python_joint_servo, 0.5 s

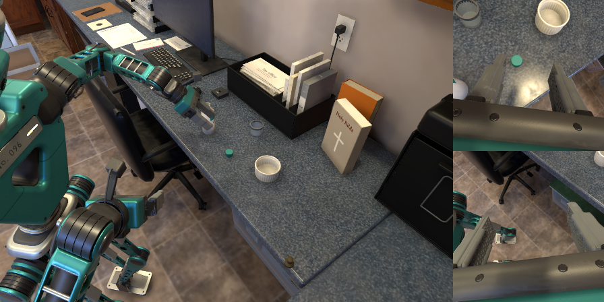R joints 51 32 -33 122 -84 88 -24, 351 -28 304, -9 75 -65, 99 14 3, 94. L joints -39 69 33 132 -133 57 40, 415 394 180, 71 2 -71, 7 -100 4, 56. Torso joints 186. Camera 611 -366 837, -12 68 -72, 99 17 -1
right.servo_j([0.896, 0.562, -0.572, 2.129, -1.458, 1.534, -0.415])
right.gripper.move(0.094)
left.servo_j([-0.674, 1.205, 0.574, 2.302, -2.314, 0.997, 0.701])
left.gripper.move(0.056)
torso.move(0.186)

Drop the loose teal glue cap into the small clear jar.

right.servo_j([0.898, 0.561, -0.572, 2.128, -1.457, 1.534, -0.413])
left.servo_j([-0.381, 1.391, 0.007, 2.161, -2.601, 0.857, 1.079])
